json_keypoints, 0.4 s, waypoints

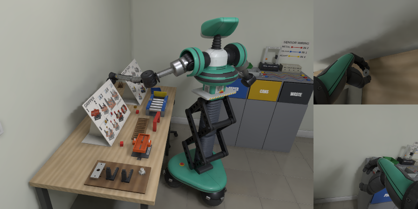R 461 -399 1046, 61 -6 -79, 41 -83 38, 36, tips 15 21 124, 24 73 125, 6 73 125, -10 40 66, -21 39 60. L 422 721 894, -2 -4 -100, -23 -97 5, 18, tips 15 -31 124, 24 -63 125, 6 -64 125, -10 -41 57, -22 -41 52. Base. Camera -1125 1119 1686, 77 -44 -47, -48 -87 3
{"right": {"points": [388.1, -391.5, 1141.1, 449.5, -375.9, 1035.4, 472.8, -422.3, 1057.0], "thumb": [14.9, 21.3, 124.1], "index": [23.8, 72.5, 125.0], "middle": [5.9, 72.6, 125.3], "ring": [-9.7, 40.1, 66.0], "little": [-21.0, 38.7, 59.8]}, "left": {"points": [424.9, 726.7, 1014.3, 417.9, 703.1, 895.4, 426.6, 739.9, 893.6], "thumb": [15.0, -30.6, 123.7], "index": [23.6, -62.6, 125.2], "middle": [5.9, -64.2, 124.9], "ring": [-9.6, -41.4, 57.0], "little": [-21.6, -40.5, 51.8]}, "base": [0.0, 0.0, 0.000]}

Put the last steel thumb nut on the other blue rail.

{"right": {"points": [388.5, -391.5, 1140.9, 449.7, -375.9, 1035.1, 473.1, -422.4, 1056.8], "thumb": [14.6, 20.7, 124.1], "middle": [5.9, 72.4, 125.3], "ring": [-9.8, 40.2, 65.7], "little": [-20.7, 38.6, 59.7]}, "left": {"points": [431.2, 714.9, 1069.6, 419.2, 693.8, 951.5, 425.3, 715.6, 949.2], "thumb": [16.0, -41.6, 120.7], "index": [22.6, -56.6, 123.2], "middle": [5.9, -57.2, 122.9], "ring": [-10.6, -42.1, 56.2], "little": [-21.6, -41.7, 50.6]}, "base": [0.1, -0.1, 0.000]}
